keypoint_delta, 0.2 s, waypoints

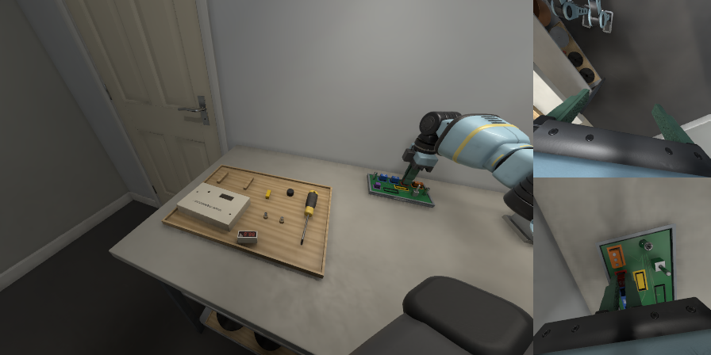R 512 388 519, 0 100 0, -37 0 -93, 11. L -417 213 -28, 0 100 0, -91 0 -42, 110. Base. Head -25 36. Camera 422, 0 59 81, 100 0 0

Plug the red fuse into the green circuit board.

R501495500494500490502500510 L500500500 B500500500
